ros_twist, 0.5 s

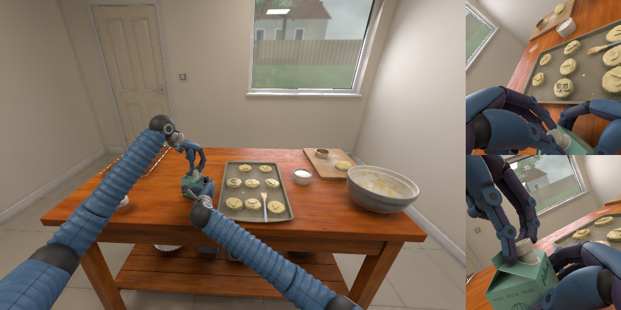R 816 224 55, 65 69 -31, 75 -65 12, 75, tips 14 -5 143, 23 85 143, 6 85 143, -11 87 138. L 812 212 138, 0 0 -100, -74 67 0, 23, tips 14 -25 145, 24 -63 142, 5 -62 141, -9 -36 58. Camera 110 8 566, 89 5 -45, 5 -100 0

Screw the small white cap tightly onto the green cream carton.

right_twist: {linear: {x: 0.000, y: 0.000, z: 0.000}, angular: {x: 0.00, y: 0.00, z: 0.00}}
right_gripper: {position: 0.060}
right_thumb: {thumb_x: 0.000, thumb_y: 0.000, thumb_z: 0.000}
right_index: {index_x: 0.000, index_y: 0.000, index_z: 0.000}
right_middle: {middle_x: 0.000, middle_y: 0.000, middle_z: 0.000}
right_ring: {ring_x: 0.000, ring_y: 0.000, ring_z: 0.000}
left_twist: {linear: {x: 0.001, y: 0.000, z: 0.000}, angular: {x: 0.00, y: 0.00, z: -0.26}}
left_gripper: {position: 0.008}
left_thumb: {thumb_x: 0.000, thumb_y: 0.000, thumb_z: 0.000}
left_index: {index_x: 0.000, index_y: 0.000, index_z: 0.000}
left_middle: {middle_x: 0.000, middle_y: 0.000, middle_z: 0.000}
left_ring: {ring_x: 0.000, ring_y: 0.000, ring_z: 0.000}
